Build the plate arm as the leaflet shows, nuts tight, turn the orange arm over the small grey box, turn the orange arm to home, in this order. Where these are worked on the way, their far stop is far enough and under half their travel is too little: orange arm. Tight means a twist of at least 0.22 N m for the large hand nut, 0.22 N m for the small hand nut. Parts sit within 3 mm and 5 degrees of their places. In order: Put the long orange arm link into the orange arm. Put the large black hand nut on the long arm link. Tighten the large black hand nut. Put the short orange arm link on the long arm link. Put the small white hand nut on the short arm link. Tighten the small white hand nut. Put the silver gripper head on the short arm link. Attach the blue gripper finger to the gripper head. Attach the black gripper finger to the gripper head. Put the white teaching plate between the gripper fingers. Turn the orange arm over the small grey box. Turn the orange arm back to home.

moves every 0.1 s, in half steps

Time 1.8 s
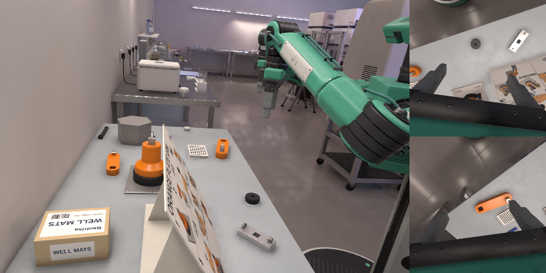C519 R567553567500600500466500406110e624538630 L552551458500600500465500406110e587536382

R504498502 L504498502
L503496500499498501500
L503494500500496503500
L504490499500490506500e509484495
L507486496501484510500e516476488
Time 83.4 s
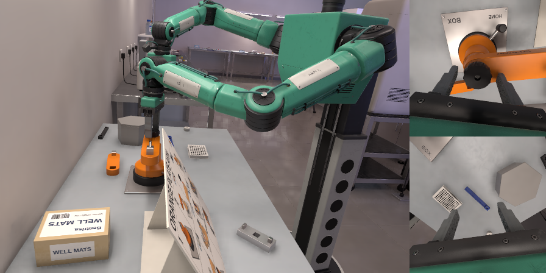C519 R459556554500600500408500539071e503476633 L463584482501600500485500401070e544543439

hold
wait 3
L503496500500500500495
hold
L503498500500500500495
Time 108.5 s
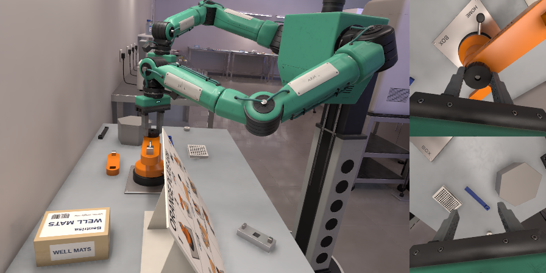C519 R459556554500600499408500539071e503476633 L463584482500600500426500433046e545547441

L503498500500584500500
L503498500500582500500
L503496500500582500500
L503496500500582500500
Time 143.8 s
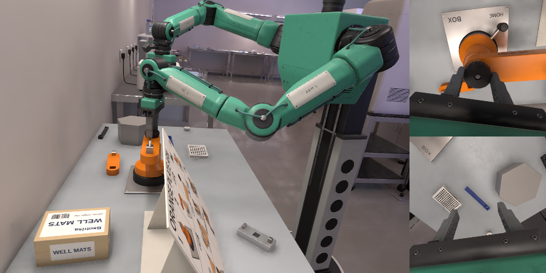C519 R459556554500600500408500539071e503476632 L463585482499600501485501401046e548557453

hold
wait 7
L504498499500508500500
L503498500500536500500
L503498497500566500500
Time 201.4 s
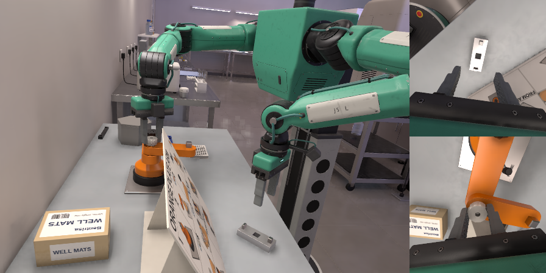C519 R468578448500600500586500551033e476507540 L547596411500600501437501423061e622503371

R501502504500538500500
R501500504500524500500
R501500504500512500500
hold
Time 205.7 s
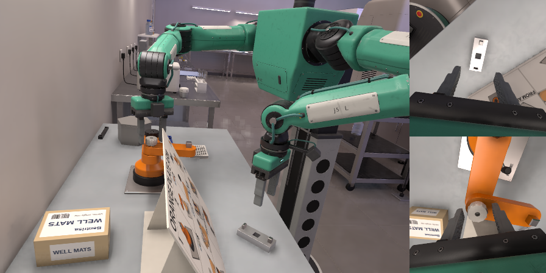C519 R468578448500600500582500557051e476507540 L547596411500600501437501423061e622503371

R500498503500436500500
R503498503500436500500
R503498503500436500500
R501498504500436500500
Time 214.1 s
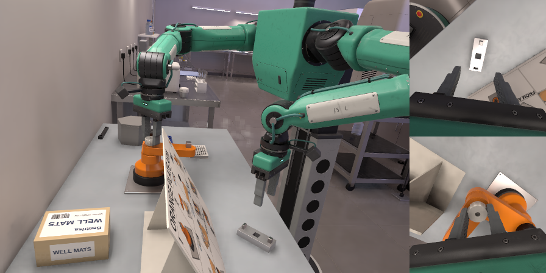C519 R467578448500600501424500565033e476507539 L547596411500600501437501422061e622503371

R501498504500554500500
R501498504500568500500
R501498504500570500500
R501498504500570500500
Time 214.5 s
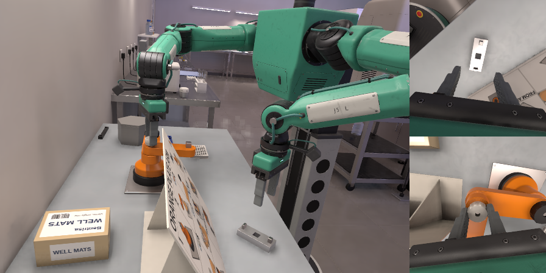C519 R467578448501600500462500593033e476507540 L547596410500600501437501423061e622503371

R500496503501570501500
R500496503501570501500
R501496504500572500500
R503496503500572500500
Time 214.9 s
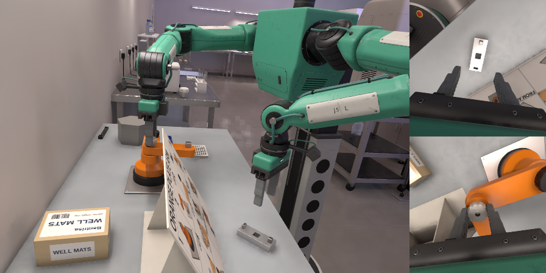C519 R467578448501600500513500599033e476507540 L547596410500600501437501423061e622503371

R501496504500570500500
R503496503500570500500
R503496503500570500500
R503496503500570500500
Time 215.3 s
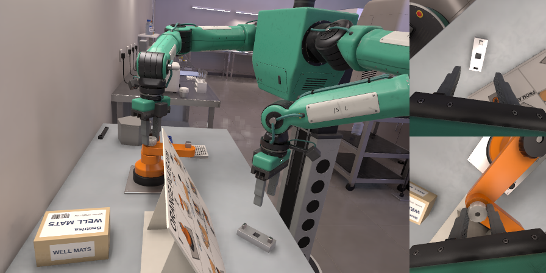C519 R467578448501600500560500580033e476507540 L547596411500600501437501423061e622503371

R501496504500570500500
R501496504500566500500
R501496504500542500500
hold
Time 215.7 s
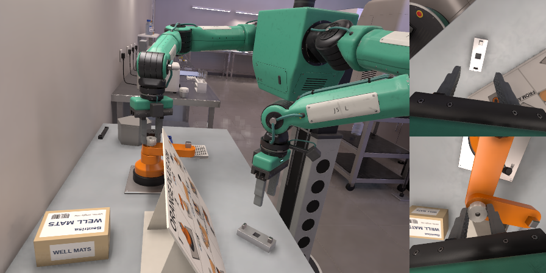C519 R467578448500600499585500553033e476507540 L547596410500600501437501423061e622503371

hold
hold
R503498503500500500518
hold
hold
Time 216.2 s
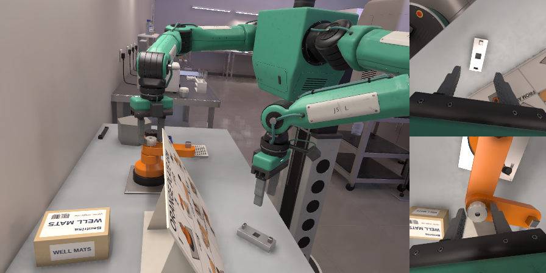C519 R467578448500600499585500553051e476507540 L547596411500600501437501423061e622503371

hold
hold
hold
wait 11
R501498504500486500500
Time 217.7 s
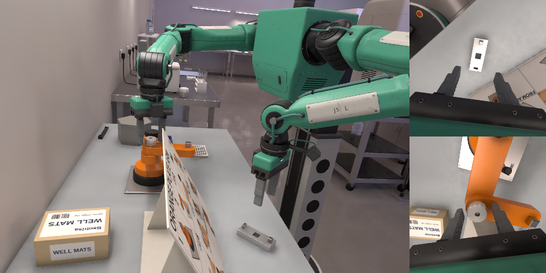C519 R467578448500600500584500553051e476507540 L547596411500600501437501423061e622503371

R501498504500462500500
R501498504500444500500
R501496501500436500500
R501496501500436500500
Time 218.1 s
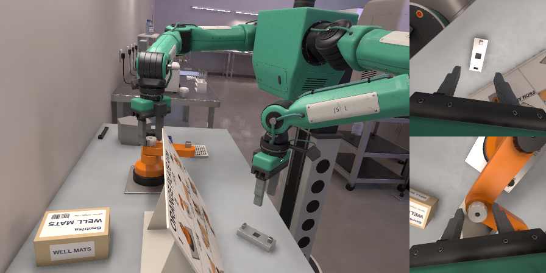C519 R467578448501600500557500582051e476507540 L547596411500600501437501423061e622503371

R503498503500436500500
R501498504500436500500
R501498504500436500500
R500498503499436501500
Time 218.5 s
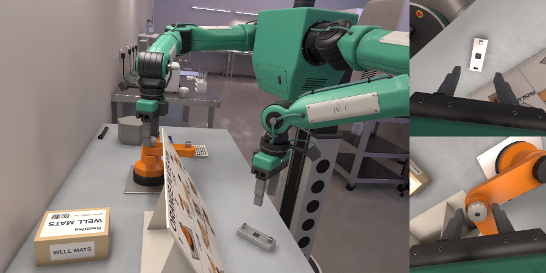C519 R467578448501600501514499599051e476507540 L547596411500600501437501423061e622503371

R503498503497436500500
R503498503500436500500
R503498503500436500500
R503498503500436500500
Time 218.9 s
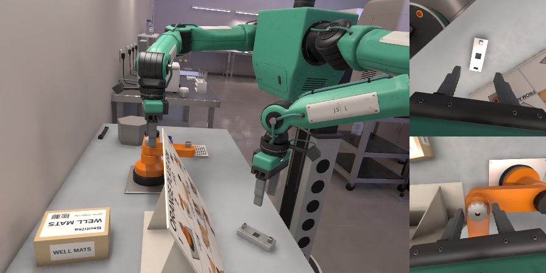C519 R467578448501600500467500595051e476507539 L547596411500600501437501423061e622503371

R501498504500438500500
R501498504500438500500
R500496503500436500500
R500496503500436500500
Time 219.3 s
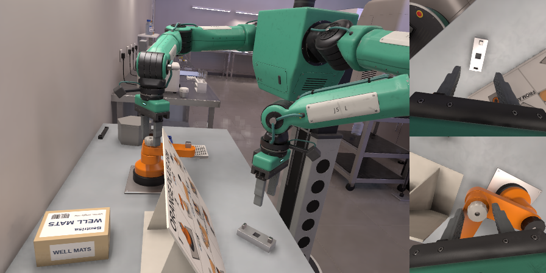C519 R467578448501600501429500570051e476507539 L547596411500600501437501423061e622503371

R501498501500436500500
R501498501500436500500
R503498503500436500500
R501498504500436500500
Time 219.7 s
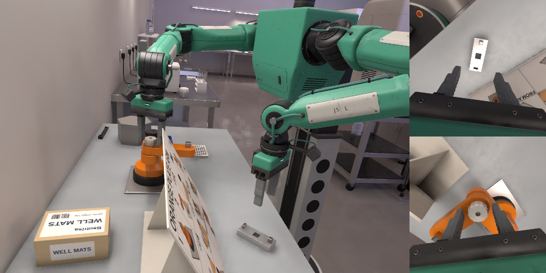C519 R467578448500600502405500530051e477507539 L547596411500600501437501423061e622503371

R501498504500436500500
R500498503499436499500
R501498501499436499500
R503498503500438500500
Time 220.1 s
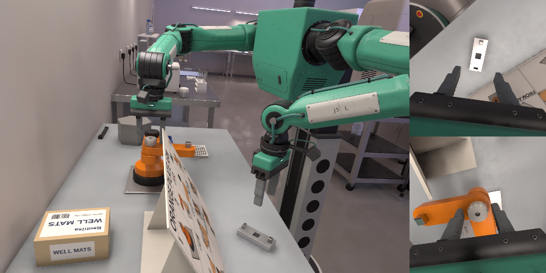C519 R467578448500600501401500484051e476507539 L547596411500600501437501423061e622503371

R503498503500438500500
R503498503500436500500
R501498504500450500500
R501498504500474500500
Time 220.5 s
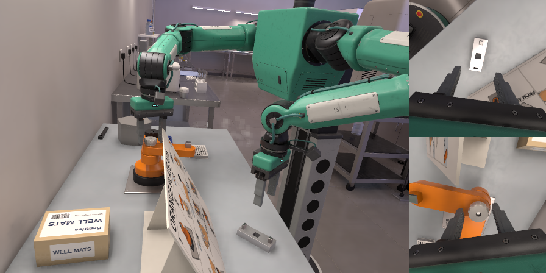C519 R467578448500600501415500448051e476507539 L547596411500600501437501423061e622503371

hold
hold
R501496501
hold
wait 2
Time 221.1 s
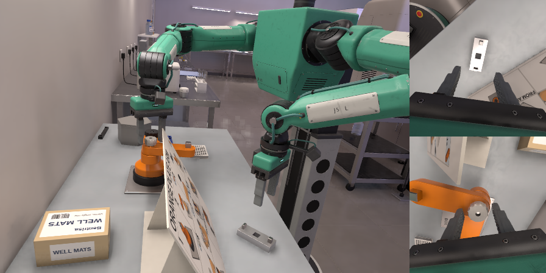C519 R467578448500600502415501447051e476507539 L547596411500600501437501423061e622503371

R501498504499500501495
hold
R500498503500500500495
R501498501
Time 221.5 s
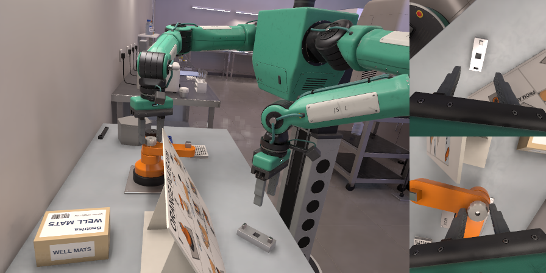C519 R467578448499600501415500447041e476507539 L547596411500600501437501423061e622503371

R503498503500500500495
R503498503
R501498504500500500495
hold
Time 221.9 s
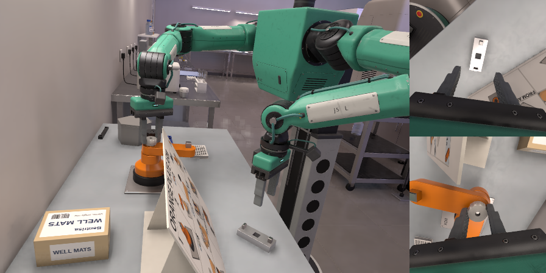C519 R467578448499600501415500447033e476507539 L547596411500600501437501423061e622503371

R503498503500500500495
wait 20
R500498503500518500500
R500498503500550500500
R501498504499574501500
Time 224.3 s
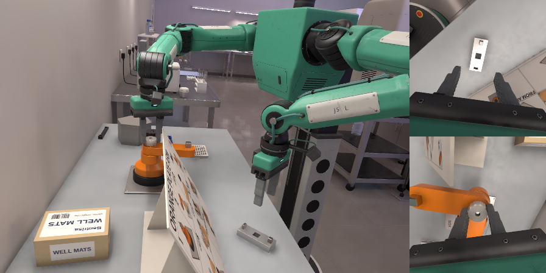C519 R467578448500600501408500461033e476507539 L547596411500600501437501423061e622503371

R503498503499582501500
R503498503500582500500
R503498503500582500500
R503498503500582500500
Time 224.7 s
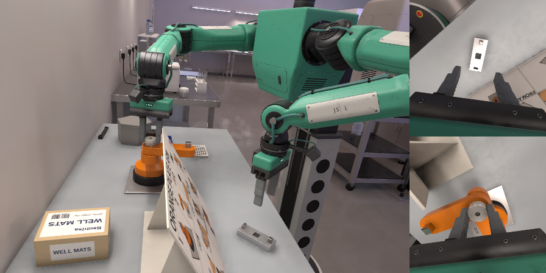C519 R467578448500600501402500519033e476507539 L547596411500600501437501423061e622503371

R501498504500584500500
R501498504500584500500
R501498504500582500500
R501498504500582500500
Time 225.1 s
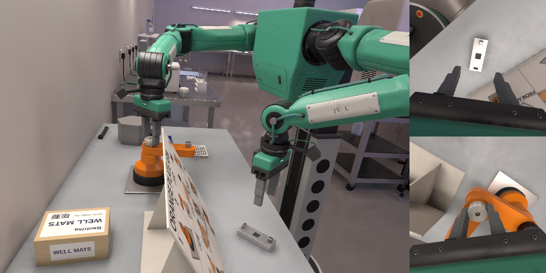C519 R467578448501600501430500571033e476508539 L547596410500600501437501423061e622503371

R501498504500582500500
R501498501501582501500
R501498501501582501500
R503498503500584500500
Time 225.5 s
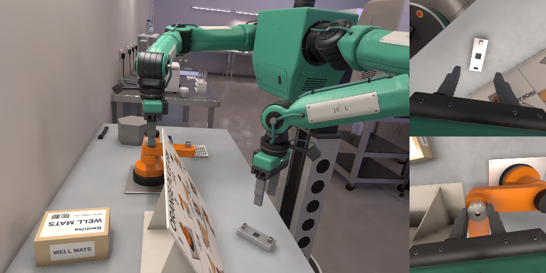C519 R467578448501600500482500598033e476508539 L547596411500600501437501423061e622503371

R501498504500584500500
R501498504500582500500
R501498504500582500500
R501498501500582500500
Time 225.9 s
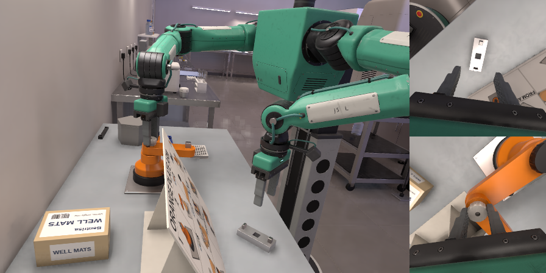C519 R467578448501600499541500591033e476508540 L547596410500600501437501423061e622503371

R501498501500582500500
R501498501500582500500
R503498503500564500500
R501498504500534500500
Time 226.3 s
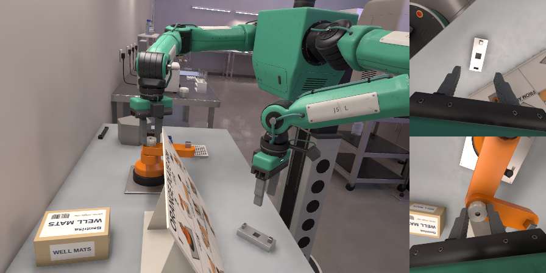C519 R467578448501600499583500556033e476508540 L547596411500600501437501423061e622503371

hold
hold
R501498504500500500518
hold
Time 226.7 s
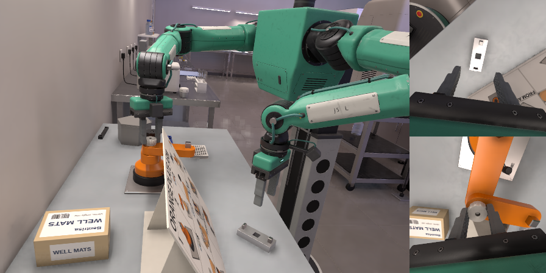C519 R467578448501600499585500552036e476508540 L547596410500600501437501423061e622503371

hold
hold
hold
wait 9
R503498503500486500500
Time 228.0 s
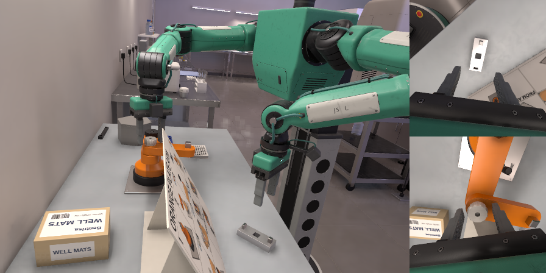C519 R467578448501600499585500552051e476508540 L547596411500600501437501423061e622503371

R503498503500462500500
R503498503500444500500
R503498503500436500500
R503496503500436500500
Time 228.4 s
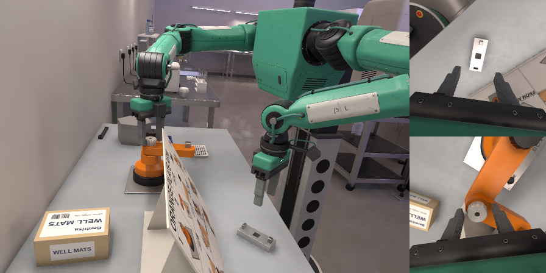C519 R467578448501600500562500579051e476508540 L547596411500600501437501423061e622503371

R503496503500436500500
R500498503500436500500
R500498503500436500500
R501498504500436500500
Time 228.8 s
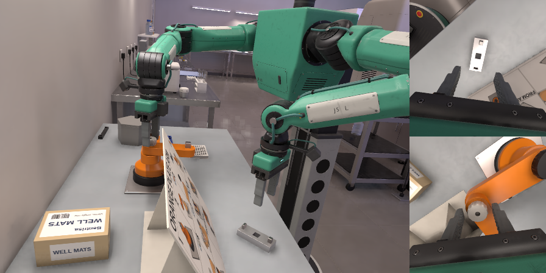C519 R467578448501600501520499598051e476508539 L547596411500600501437501423061e622503371

R501498504499436499500
R501498504499436499500
R500498503499436501500
R501498501499436501500
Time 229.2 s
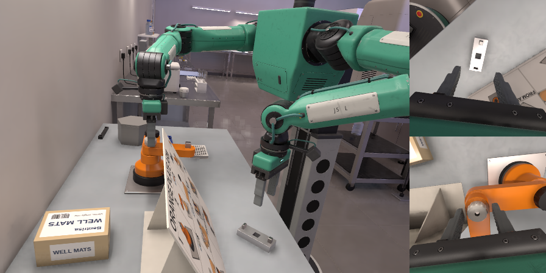C519 R467578448501600501473500596051e476508539 L547596411500600501437501423061e622503371

R503498503500438500500
R501498504500438500500
R501498504500436500500
R501498501500436500500
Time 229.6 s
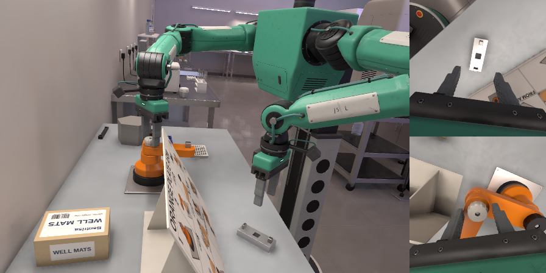C519 R467578448501600501433500574051e476508539 L547596411500600501437501423061e622503371

R501498501500436500500
R503496503500436500500
R503496503500436500500
R501498504500436500500
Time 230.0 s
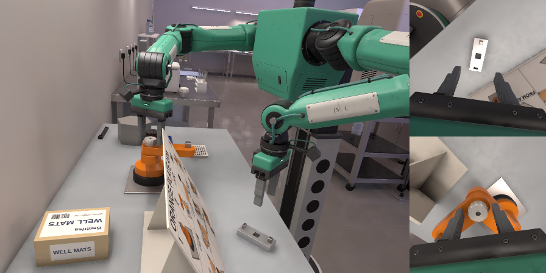C519 R467578448500600502407500536051e477507539 L547596411500600501437501423061e622503371

R501498504500436500500
R503498503499436499500
R501498501499436499500
R500498503500436500500
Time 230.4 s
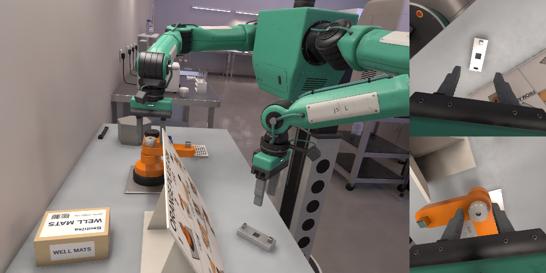C519 R467578448500600502400500491051e477507539 L547596411500600501437501423061e622503371

R501498504499438501500
R503498503500438500500
R501498504500450500500
R501498501500474500500
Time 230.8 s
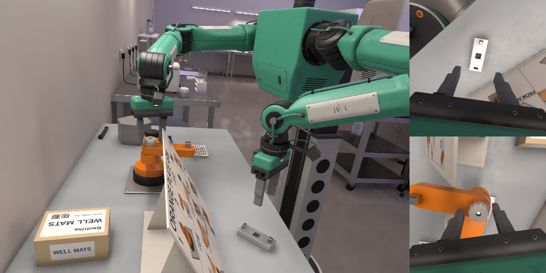C519 R467578448499600502413500450051e477507539 L547596411500600501437501423061e622503371

R500498503
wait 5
R503498503500500500495
hold
hold
hold
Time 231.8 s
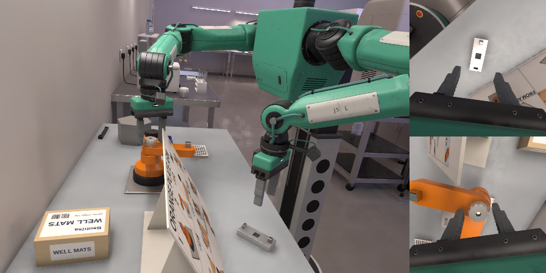C519 R467578448499600502415500448051e477507539 L547596411500600501437501423061e622503371

hold
hold
R500496503500500500495
hold
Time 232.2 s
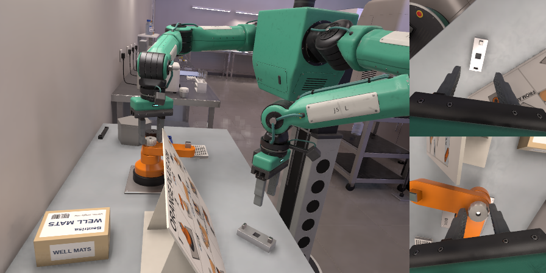C519 R467578448499600502415500448041e477507539 L547596411500600501437501423061e622503371

R501498501499500501495
R503498503
R501498504500500500495
hold
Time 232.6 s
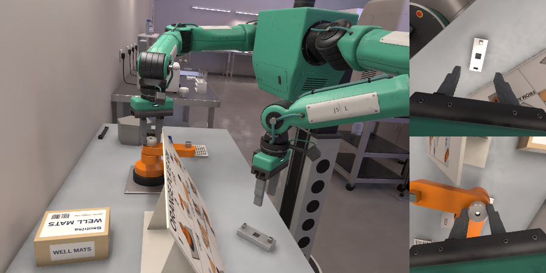C519 R467578448499600501415500448033e476507539 L547596410500600501437501423061e622503371

R501498504500500500495
hold
hold
hold
hold
hold
hold
R503498503
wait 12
R503498503500518500500
R503498503500550500500
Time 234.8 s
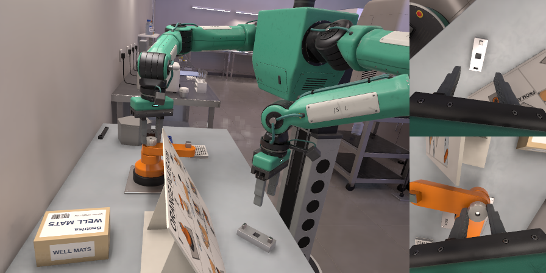C519 R467578448499600502413500451033e477507539 L547596411500600501437501423061e622503371

R503498503500574500500
R503498503500582500500
R501498501500582500500
R501498501500582500500
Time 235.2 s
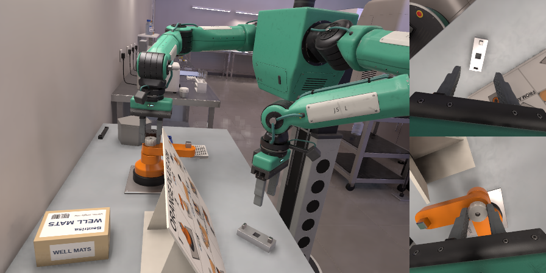C519 R467578448500600502400500505033e477507539 L547596411500600501437501423061e622503371

R501498501500582500500
R503498503500582500500
R503498503499582501500
R503498503500582500500
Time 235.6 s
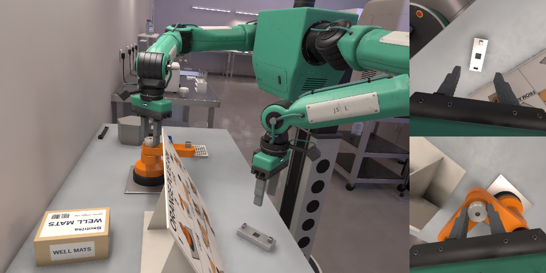C519 R467578448501600501420500560033e477508539 L547596410500600501437501423061e622503371

R503498503500582500500
R503498503500584500500
R501498504500584500500
R501498504500582500500
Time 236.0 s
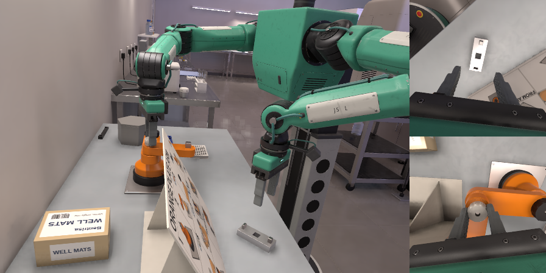C519 R467578448502600501469500595033e476508539 L547596411500600501437501423061e622503371

R501498504500582500500
R500498503500582500500
R500498503500582500500
R500498503500582500500
